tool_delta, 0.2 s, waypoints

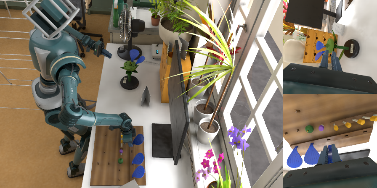R 8 1274 860, 18 98 0, -3 0 100, 13. L -158 1166 1511, 84 24 -48, -21 97 12, 11. Base. Camera 2111, 4 71 70, 100 -6 0

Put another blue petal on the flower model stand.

R497524476501500507495 L500500500 B500500500
